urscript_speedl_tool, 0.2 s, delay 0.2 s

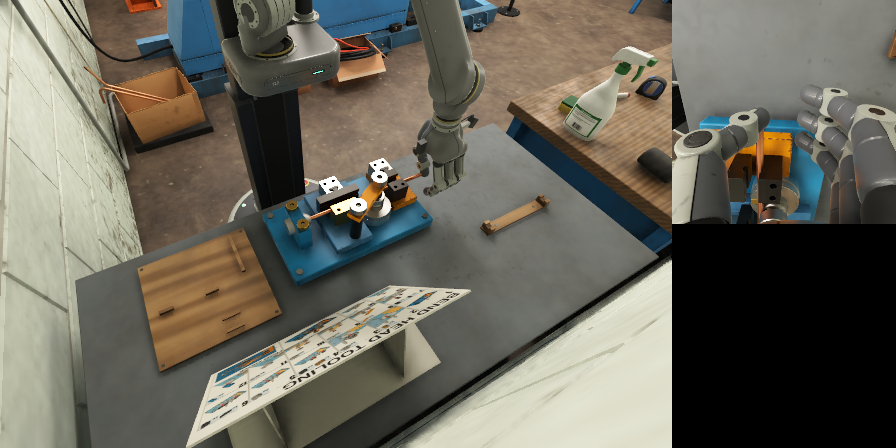R 263 640 623, 9 100 5, 48 0 -88, 30, tips 0 -28 175, 30 25 178, 0 26 178, -30 25 178. Base. Camera 729, 2 81 59, 100 -2 0

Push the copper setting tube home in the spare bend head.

speedl(in_tool([-0.022, 0.000, -0.002, 0.00, 0.00, 0.00]), a=5)
rq_move(204)
set_thumb([0.000, 0.000, 0.000])
set_index([0.000, 0.000, 0.000])
set_middle([0.000, 0.000, 0.000])
set_ring([0.000, 0.000, 0.000])
set_base([0.000, 0.000, 0.00])
